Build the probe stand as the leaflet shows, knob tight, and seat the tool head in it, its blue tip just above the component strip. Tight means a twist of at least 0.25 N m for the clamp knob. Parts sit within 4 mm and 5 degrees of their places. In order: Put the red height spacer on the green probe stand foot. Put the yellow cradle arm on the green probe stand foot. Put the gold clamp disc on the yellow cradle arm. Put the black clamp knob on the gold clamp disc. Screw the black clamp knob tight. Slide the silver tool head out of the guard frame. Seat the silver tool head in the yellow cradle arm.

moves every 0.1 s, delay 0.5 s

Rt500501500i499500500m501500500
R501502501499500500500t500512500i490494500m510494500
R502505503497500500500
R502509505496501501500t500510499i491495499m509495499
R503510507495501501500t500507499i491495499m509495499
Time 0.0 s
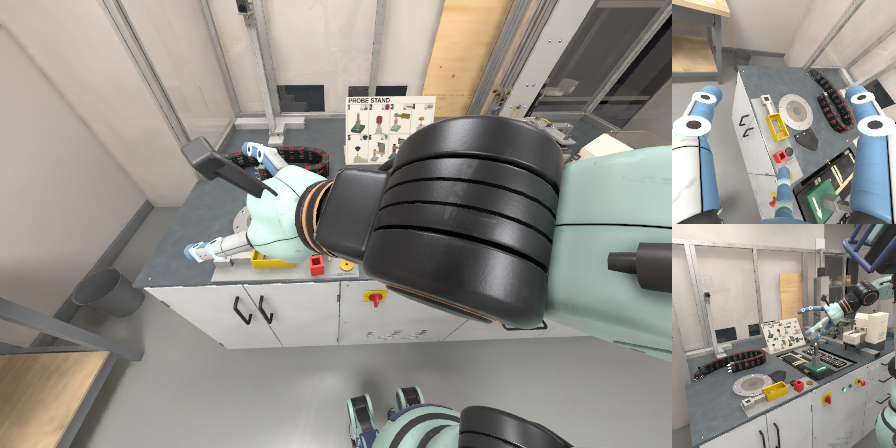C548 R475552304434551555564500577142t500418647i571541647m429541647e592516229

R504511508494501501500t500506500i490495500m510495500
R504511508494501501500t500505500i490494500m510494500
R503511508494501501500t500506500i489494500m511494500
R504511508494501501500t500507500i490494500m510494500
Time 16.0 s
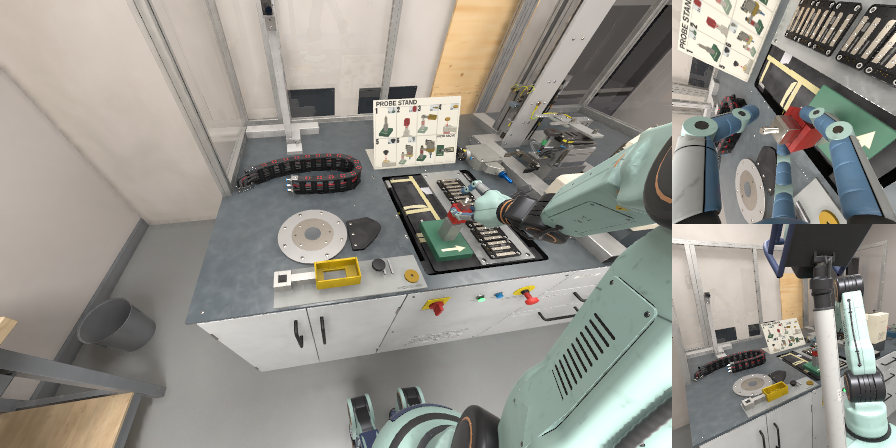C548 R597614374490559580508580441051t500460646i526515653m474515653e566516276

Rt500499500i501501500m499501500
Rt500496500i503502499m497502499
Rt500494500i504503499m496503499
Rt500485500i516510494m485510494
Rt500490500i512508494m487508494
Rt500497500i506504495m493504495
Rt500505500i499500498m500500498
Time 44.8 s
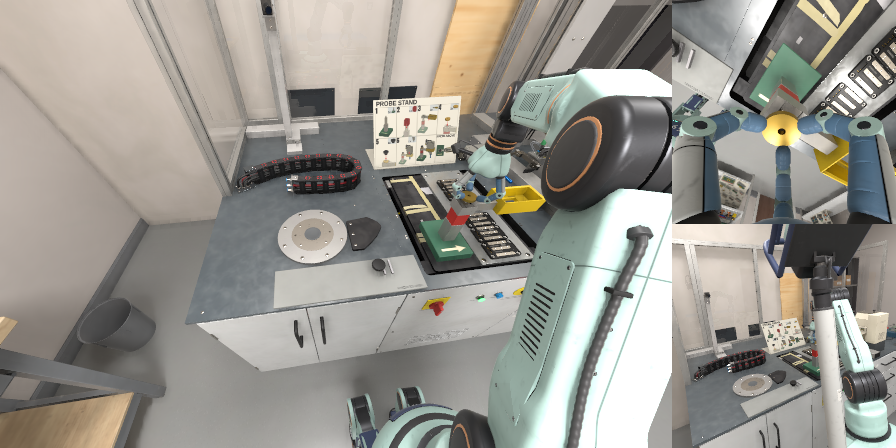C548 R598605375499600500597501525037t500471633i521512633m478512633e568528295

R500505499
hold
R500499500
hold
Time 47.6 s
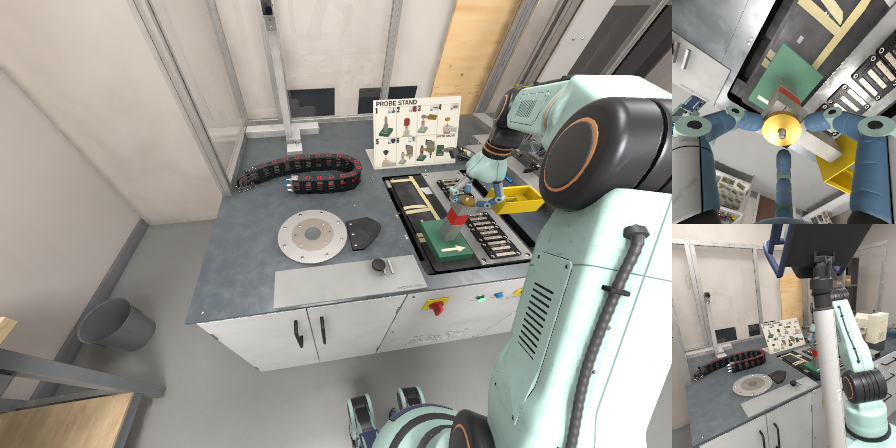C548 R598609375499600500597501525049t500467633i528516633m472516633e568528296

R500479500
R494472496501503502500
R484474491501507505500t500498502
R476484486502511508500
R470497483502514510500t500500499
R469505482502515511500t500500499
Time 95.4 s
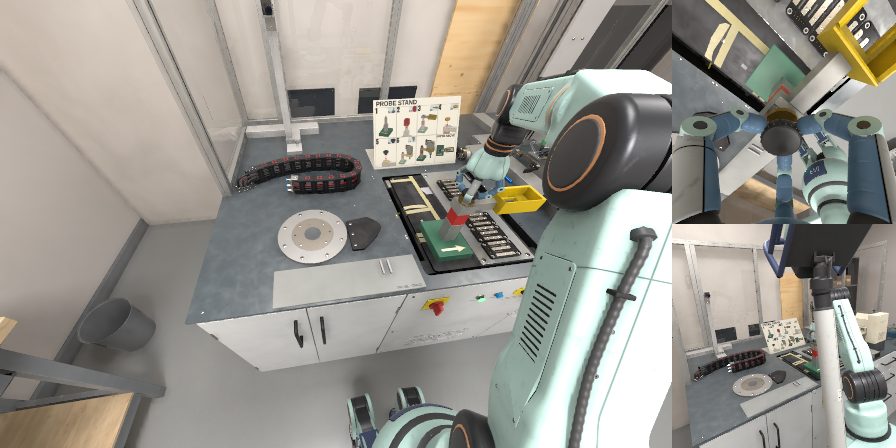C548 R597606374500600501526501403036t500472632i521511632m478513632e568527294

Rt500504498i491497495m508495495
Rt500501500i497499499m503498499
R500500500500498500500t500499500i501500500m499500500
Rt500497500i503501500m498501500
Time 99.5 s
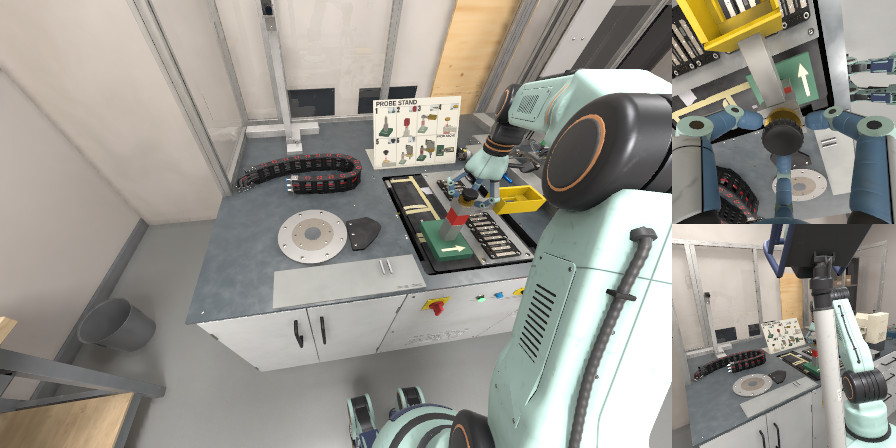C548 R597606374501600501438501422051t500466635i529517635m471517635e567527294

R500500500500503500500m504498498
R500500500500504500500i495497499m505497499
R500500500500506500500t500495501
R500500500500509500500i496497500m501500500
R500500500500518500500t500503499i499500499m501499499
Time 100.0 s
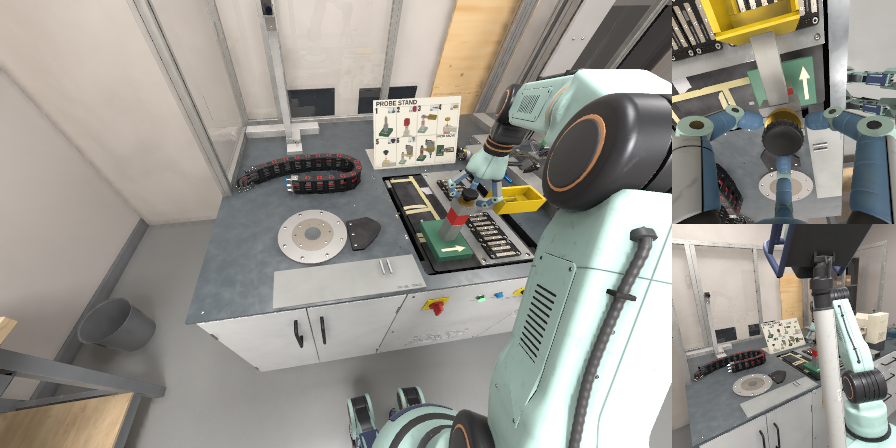C548 R597606374501600501444501417049t500468634i528516634m471516634e567527294

R500500500500529500500t500509497i495498497m505496497
R500500501500541500500t500512495i491495494m510494494
R500500501500549500500t500511496i489494494m512492493
R500500501500553500500t500509496i489494494
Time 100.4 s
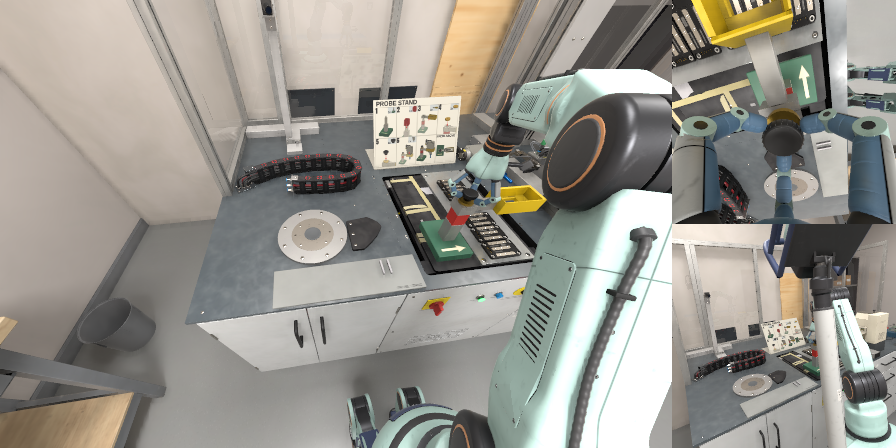C548 R597606374501600501439501421040t500471633i523513633m476514633e567527294

R500500500500554500500
R500500501500554500500
R500500501500554501500
R500500501501554501500
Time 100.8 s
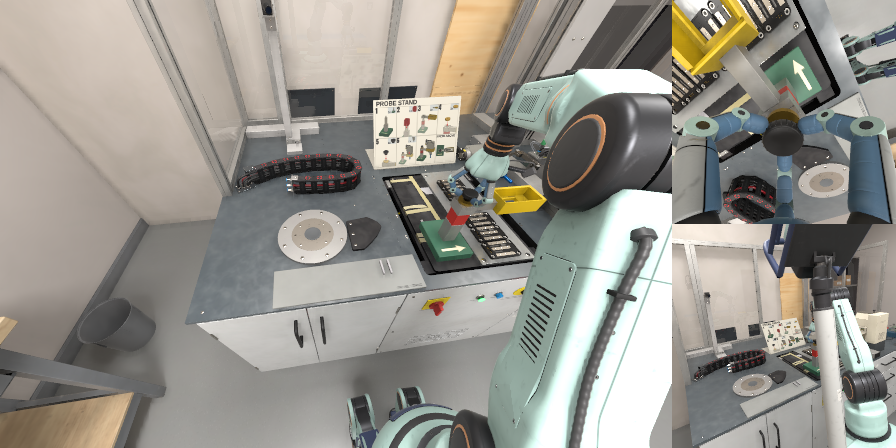C548 R597606374501600501412501453037t500473632i522513632m477515632e567527294

R501500501500555500500
R501500501500554500500
R501500501500553500500
R501500500500553500500
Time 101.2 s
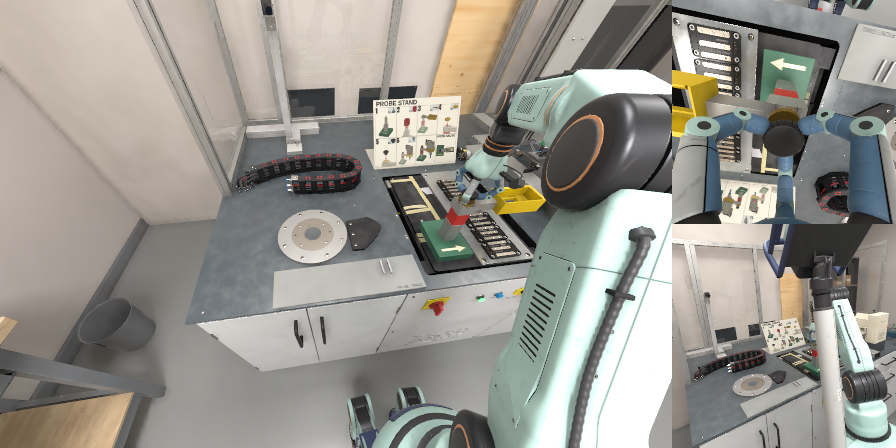C548 R597606374501600501405501530036t500474632i522512631m478515632e567527295

R502500500500554500500
R502500500501555500500i488495494
R502500500501553500500
R502500500500553500500
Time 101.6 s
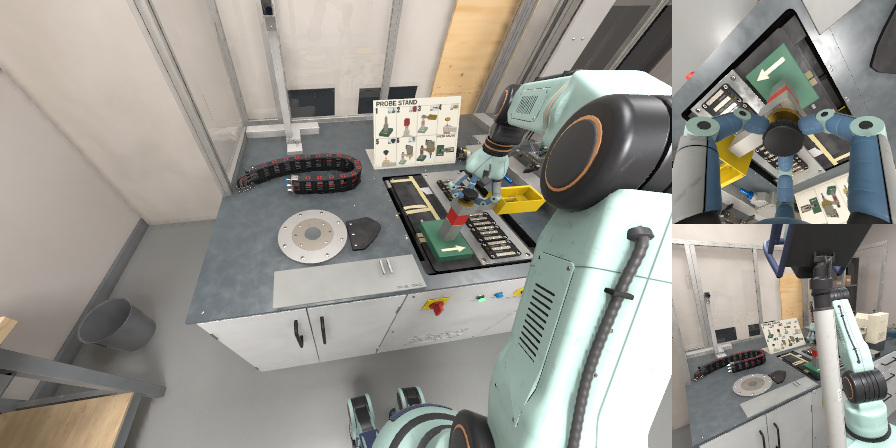C548 R597606374501600501457500590036t500474632i522512631m478515632e568527295

R502500499500554500500
R502500499501554500500
R502500499501554500500
R502500499500554500500
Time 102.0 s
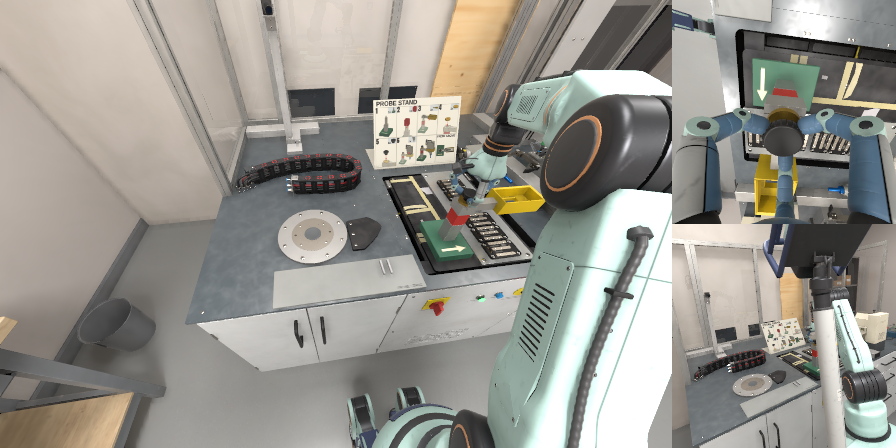C548 R597606374501600501536499593036t500474632i522512631m478515632e568527295

R501500499500554500500
R501500498500555500500i488496494
R501500498500554500500
R501500498500553500500
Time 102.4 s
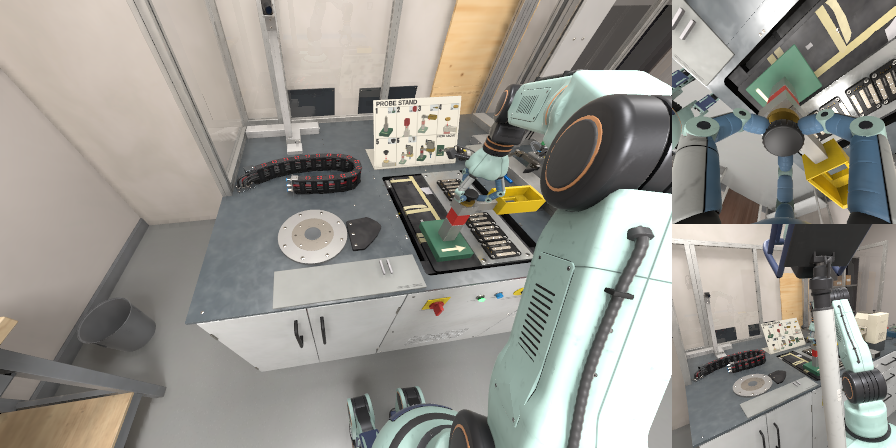C548 R597606374501600501592499539036t500474632i522512631m478515632e568527295

R500500498500555500500
R500500498500555500500
R500500498500552500500
R500500499500542500500
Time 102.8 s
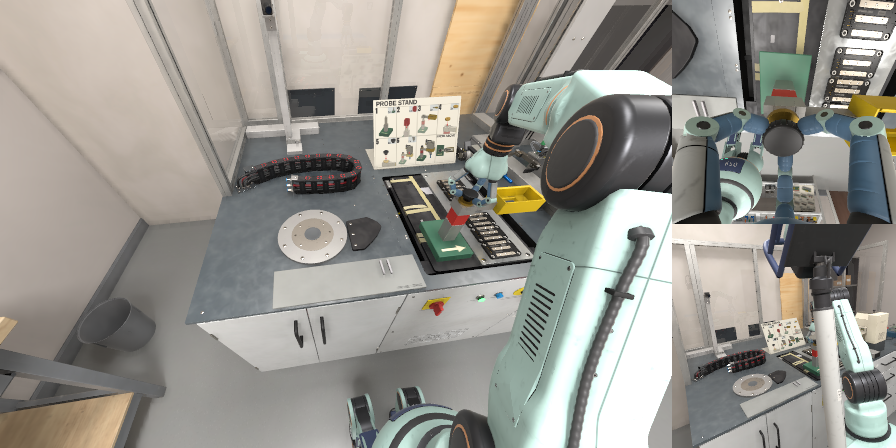C548 R597606374500600501592500460036t500474632i522512631m478514632e568527295

R500500499500529500500
R500500499500514500500t500508497i490498496m508492496
Rt500506497i492499497m507494496
Rt500507497i491498496m508493496
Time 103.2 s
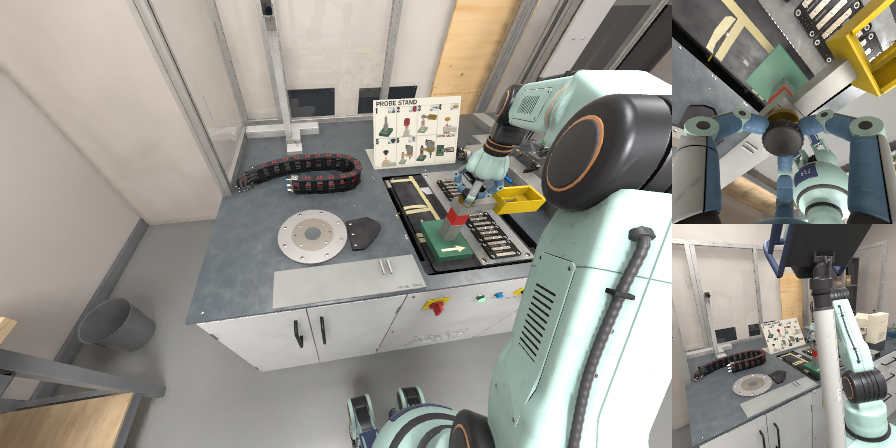C548 R597606374500600501535501406036t500474632i522512631m478514632e568527294

Rt500508496i490497495m510492494
Rt500507497i492497496m508494496
Rt500502499i497499499m503498499
Rt500499500i501501500m499501500
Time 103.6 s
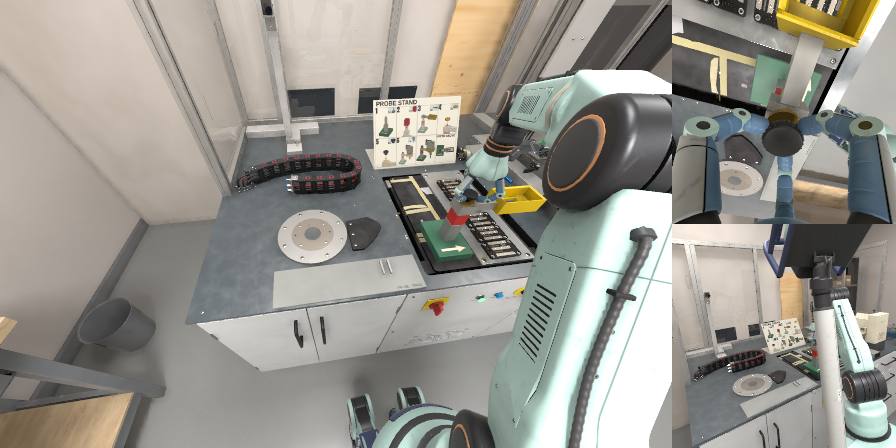C548 R597606374500600501490501400036t500474632i521512631m478514632e568527294

Rt500497500i503502500m497502500
R500500499500498500500t500495500i504503500m496502501
R500500500500496500500t500494501i506504502m494503502
R500500500500493500500t500495502i505502502m496501502
R500500500500484499500t500498502i503501502
R500500500500475499500t500500501
R500500500500462500500t500501500
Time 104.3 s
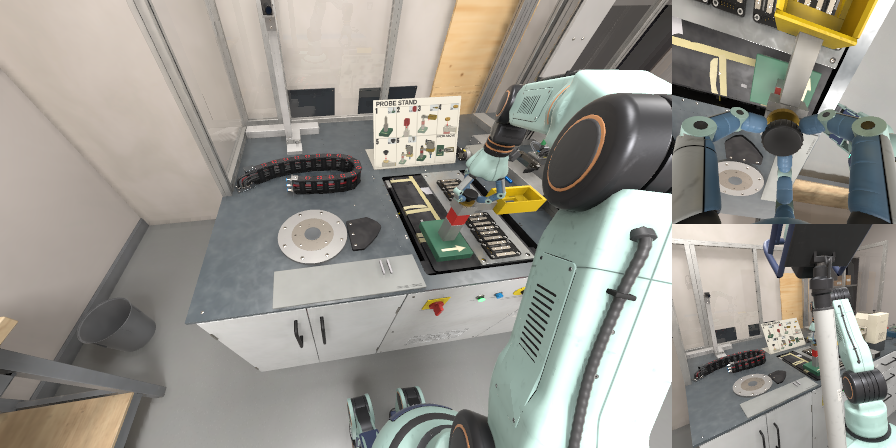C548 R597606374500600501491501400041t500471632i523514632m475515632e568527294

R500500500500451500500
R501500500500446500500
R500500501500445500500
R500500501500445500500
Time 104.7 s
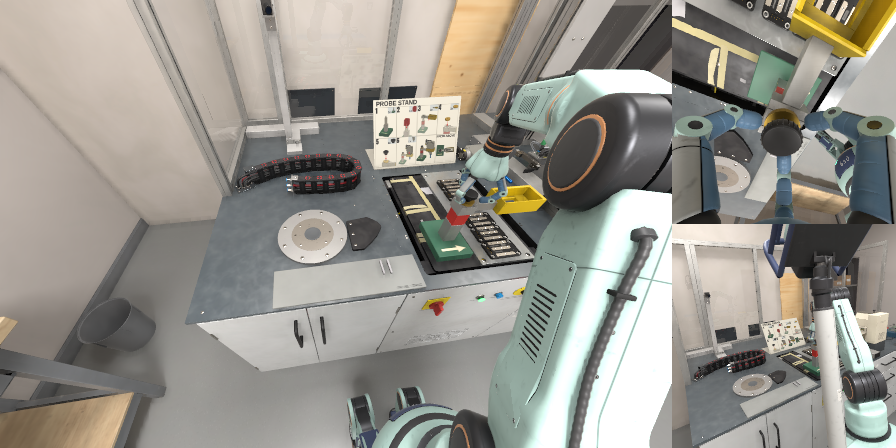C548 R597606374501600501509501400051t500466634i528517634m471517634e567527294

R500500500500446500500
R501500500500446500500
R500500501500445500500
R500500501500445500500
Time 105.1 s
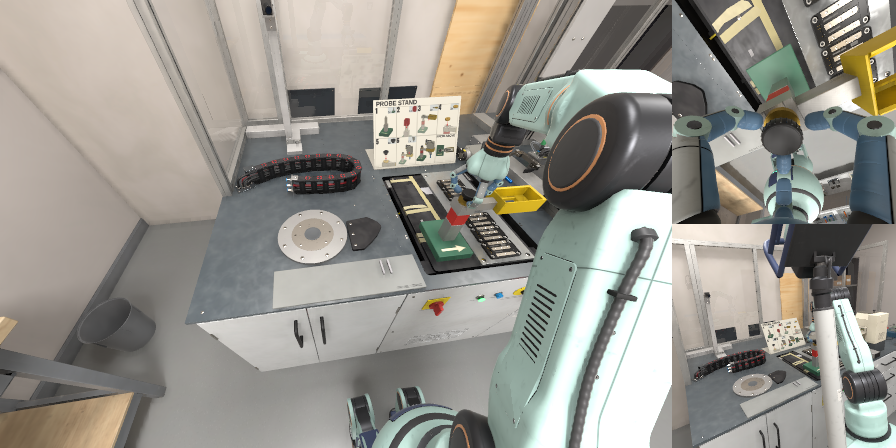C548 R597606374501600501573500432051t500467634i529517634m471517634e567527294

R500500500500445499500
R500500500500446499500
R499500500499445500500
R500500501499446500500
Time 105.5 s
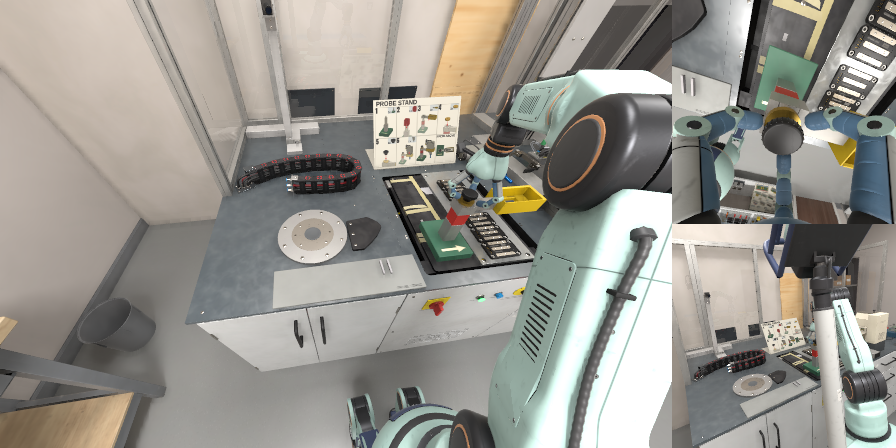C548 R598606374500600501600500506051t500467634i529517634m471517634e568527294

R500500501500445500500
R499500500500446500500
R499500499500446500500
R500500500500445500500
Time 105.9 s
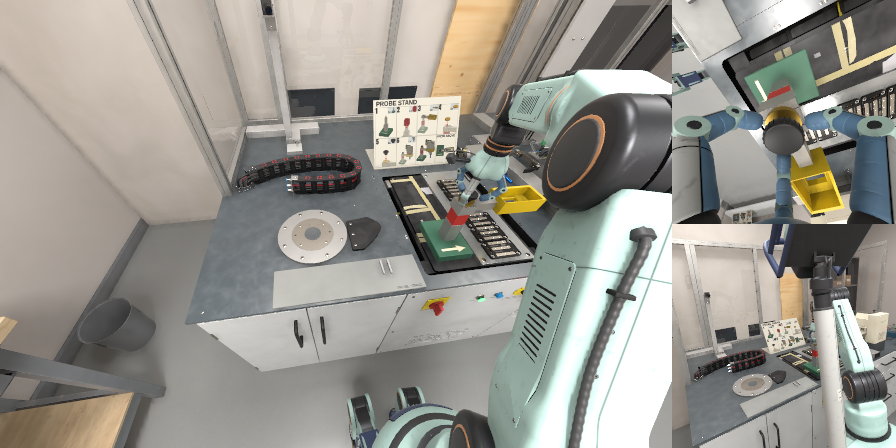C548 R597606374501600501564499577051t500467634i529517634m471517634e567527294

R500500500500445500500
R500500500500446499500
R499500500500445499500
R499500499500446500500
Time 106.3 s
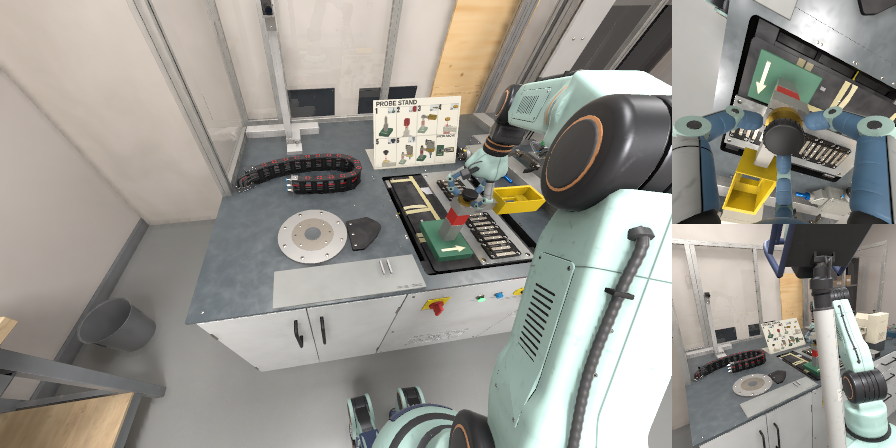C548 R597606374500600501487499599051t500467634i529517634m471517634e568527295

R500500499499445500500
R501500499500446500500
R500500500500445500500
R500500500500446500500
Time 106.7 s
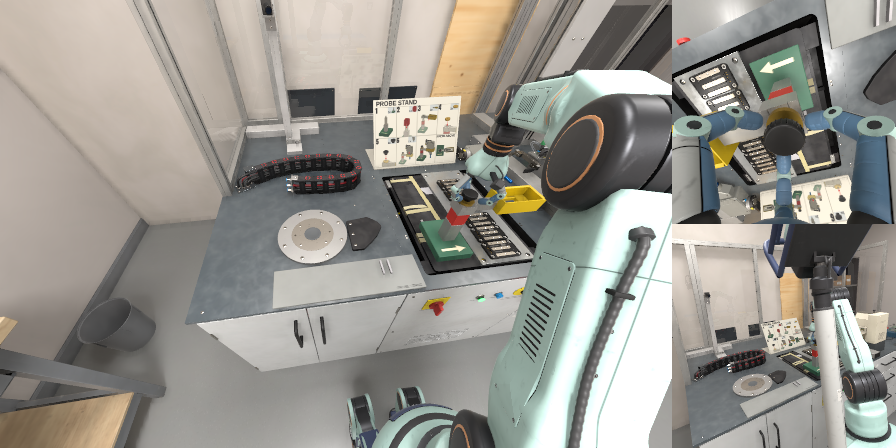C548 R597606375501600501418500558051t500467634i529517634m471517634e567527295

R500500500500447499500
R500500500500458499500
R500500499500472500500
R500500499500485500500
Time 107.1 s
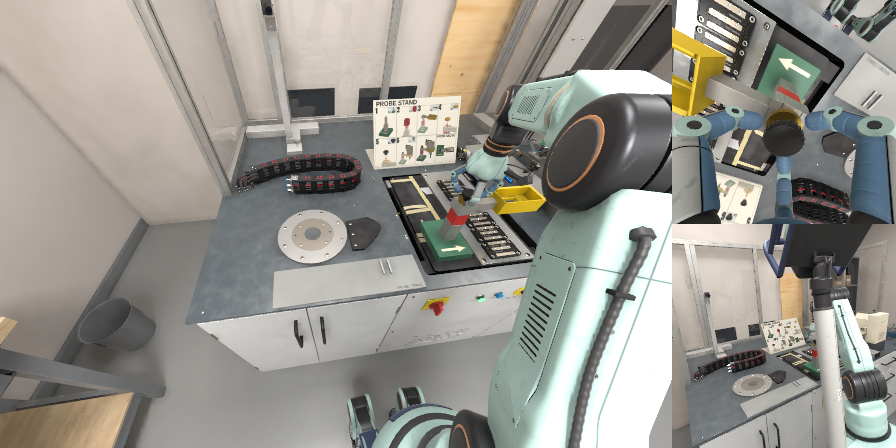C548 R597606374500600501402500480051t500467634i529517634m471517634e567527294

hold
hold
R500500500500501500500t500505498i496498498m505498498
R500500500500502500500
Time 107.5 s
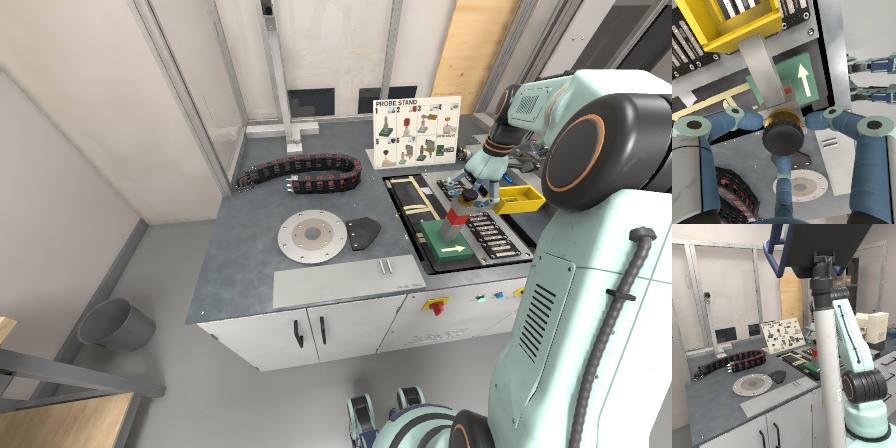C548 R597606374501600501437501422051t500467634i529517634m471517634e567527294

R500500500500503500500t500504499i496498499
R500500501500504500500i496497500m505497500
R500500500500506500500t500496501i496497500m504497500
R500500500500509500500i496497500m500499500
R500500500500518500500t500506498i496498498m504497497
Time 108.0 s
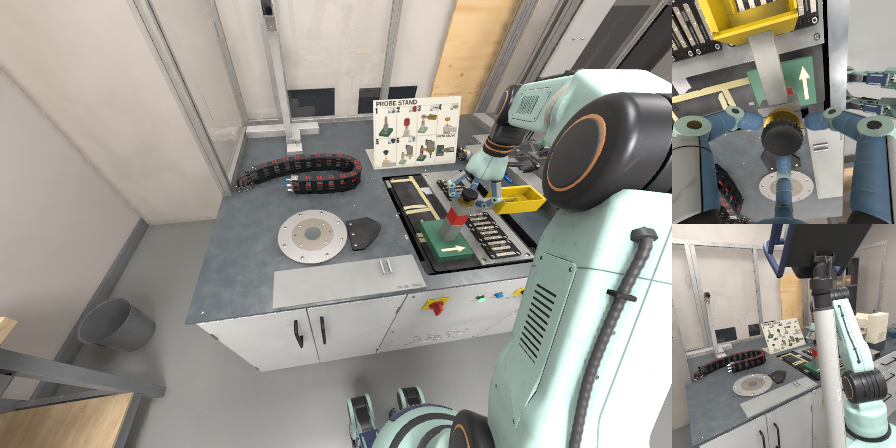C548 R597606374501600501444501417049t500468634i528516634m471516634e567527294

R500501501500529501500t500514495i489494493m511493493
R500501501500540501500t500518492i483491488m518489488
R500500501500549500500
R500500500500553500500t500511495i486493492m513489492
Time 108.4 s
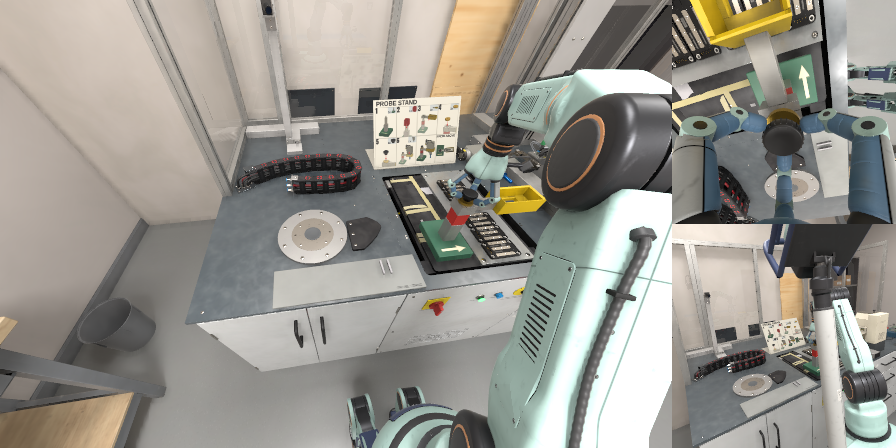C548 R597606374501600501439501421040t500470633i523513633m476514633e567527294

R500499500500554500500t500512494i484492490m515488490
R500499501500553500500t500514493i482491489m516487489
R500500501500553500500t500515492i481491487m517486487
R501500501500554500500
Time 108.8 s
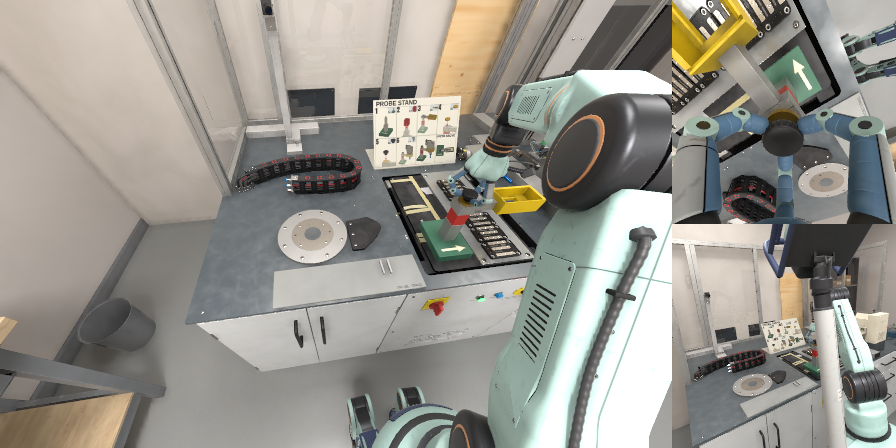C548 R597606374500600501412501452036t500474632i522512632m478515632e567527294

R501500501500553501500i481491488
R501499501500554501500
R501499501500554500500
R501500500501554500500
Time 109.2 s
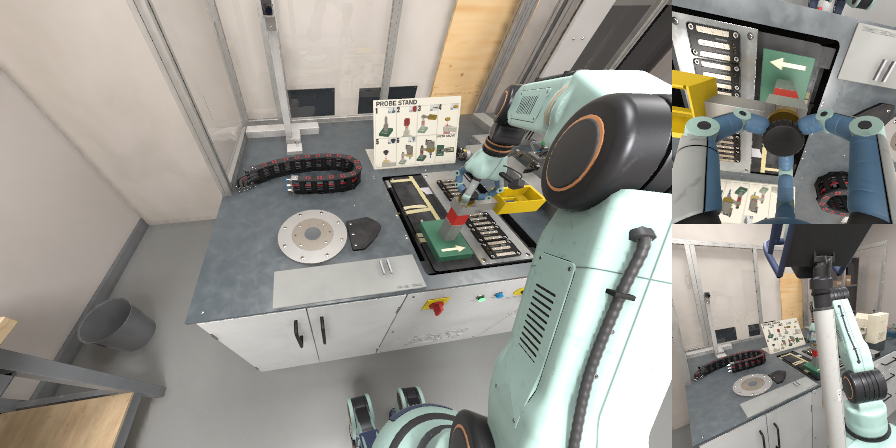C548 R597606374501600501405500530035t500474632i522512632m479515632e567527294

R502500500501553500500
R502499500500553500500
R502499500500554500500
R502500500501554500500
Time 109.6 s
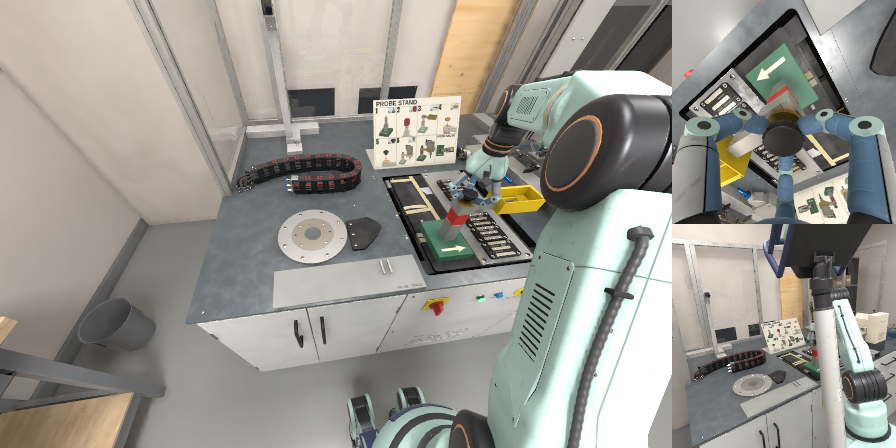C548 R597606374500600501455500589035t500474632i522512632m479515632e568527295

R502500499501555500500
R502499499501553500500
R502500499500552500500i480492488m517486488
R502500499500544500500
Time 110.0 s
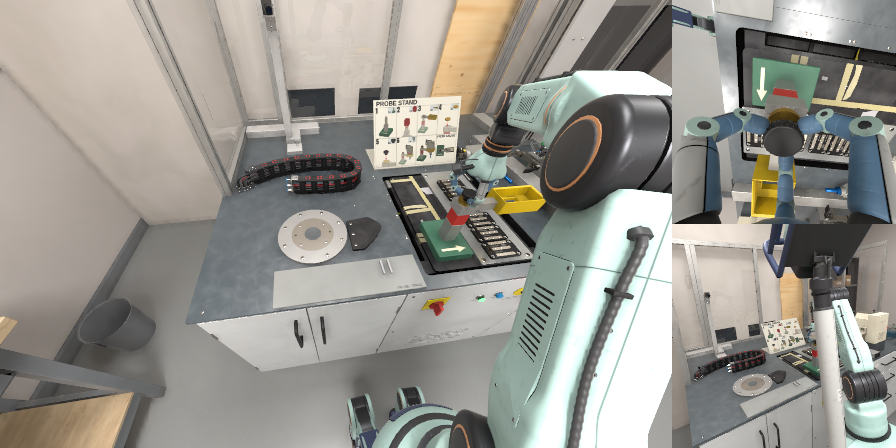C548 R597606374501600500533499594035t500474632i522512632m479515632e568527295

R502499499501535500500
R501499499501532500500
R501499498500531500500
R501500498500532500500
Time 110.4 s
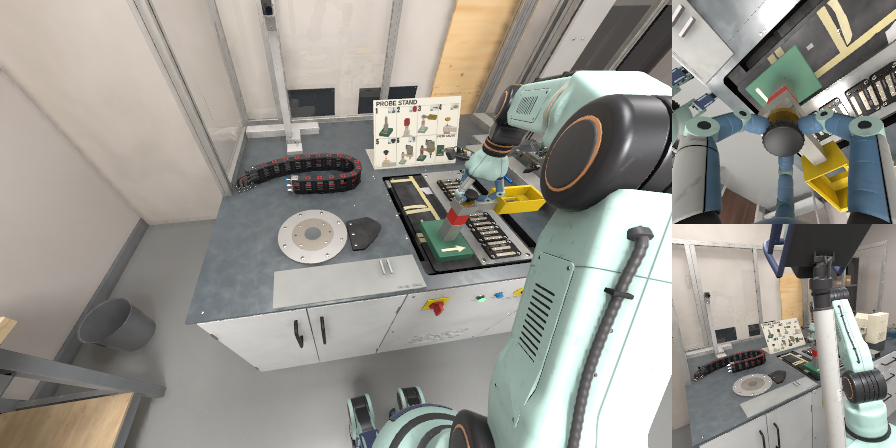C548 R597607374501600501591499541035t500474632i522512632m479515632e568527295

R501500498500532500500
R501499498500532500500
R501499498500531500500
R501499498500531500500
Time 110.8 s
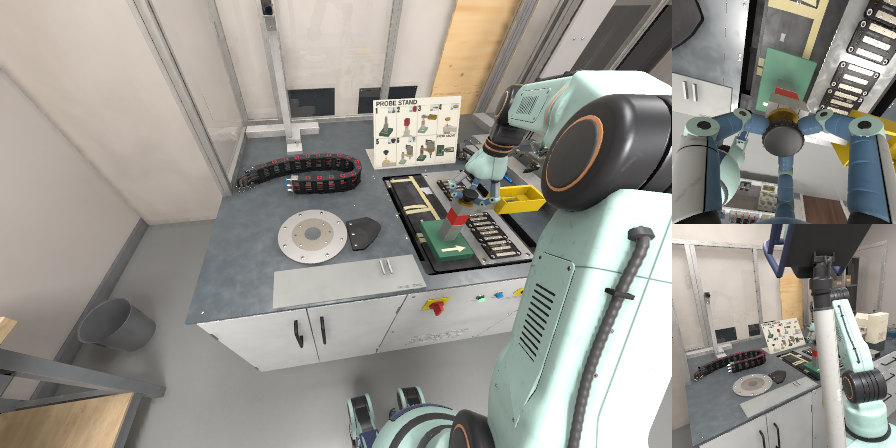C548 R597607374500600501599500484035t500474632i522512632m479515632e568527295

R501499498500532500500
R500499498500531500500
R500499499500530499500i480493488
R500499499500523499500
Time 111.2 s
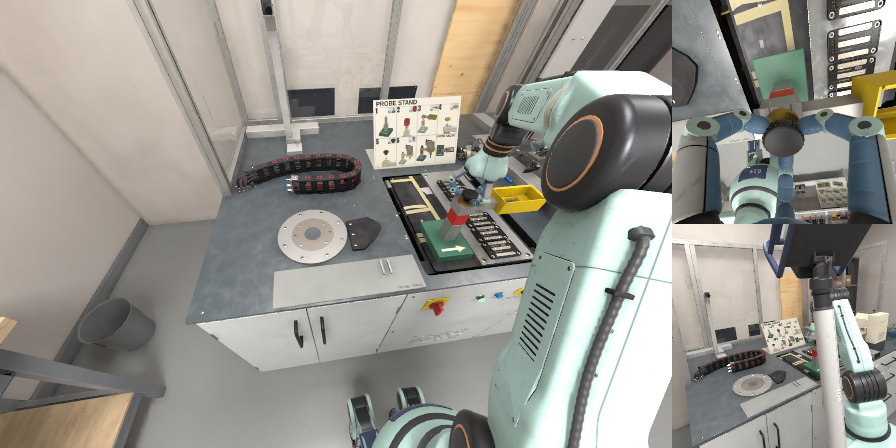C548 R597607374500600501581500441035t500474632i522512632m479515632e568527295

R500499499500515500500
R500499499500512500500
R500500500500496500500
hold
